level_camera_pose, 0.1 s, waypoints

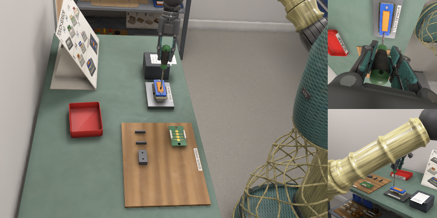R 88 840 1362, -3 95 -30, 99 0 -10, 30. Base. Camera 1066, 6 63 77, 100 -10 0
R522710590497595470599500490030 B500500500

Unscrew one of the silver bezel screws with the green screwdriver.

R523709592486596474589500454021
